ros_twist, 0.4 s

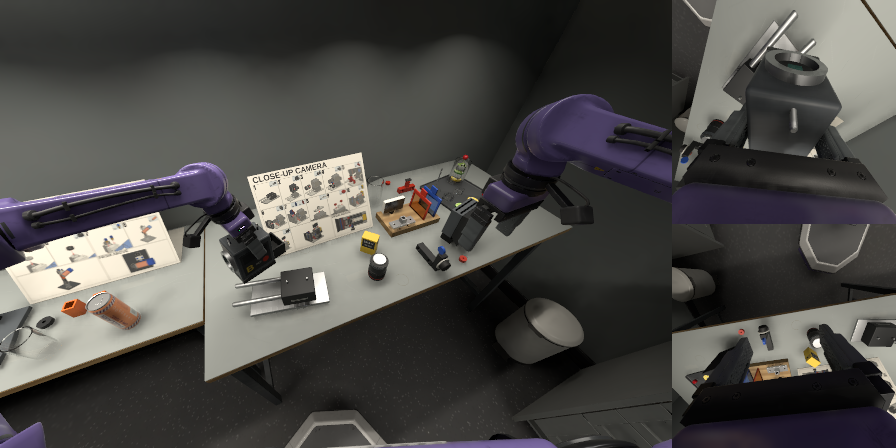R 422 -320 1200, 0 0 -100, -34 94 0, 94. L 518 205 1083, 12 -13 -98, 71 71 -1, 80. Base. Camera 132 -3 1536, 70 -3 -71, -4 -100 0

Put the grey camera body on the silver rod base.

right_twist: {linear: {x: 0.000, y: 0.000, z: 0.000}, angular: {x: 0.00, y: 0.00, z: 0.00}}
right_gripper: {position: 0.094}
left_twist: {linear: {x: -0.038, y: -0.205, z: -0.058}, angular: {x: -0.12, y: -0.09, z: -1.11}}
left_gripper: {position: 0.070}
cmd_vel: {linear: {x: 0.000, y: 0.000}, angular: {z: 0.000}}
